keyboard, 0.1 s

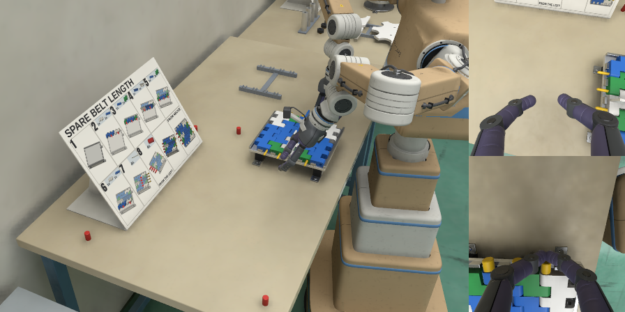R 295 908 1355, 0 100 -2, 91 0 -41, 0, tips 0 -8 146, 0 4 147. L 127 832 1055, -50 86 8, 18 1 98, 29, tips 0 23 146, 0 -23 147. Base. Camera 1830, 0 61 79, 100 0 0

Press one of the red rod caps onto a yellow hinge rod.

L> a3 f4 s18 q3 j1
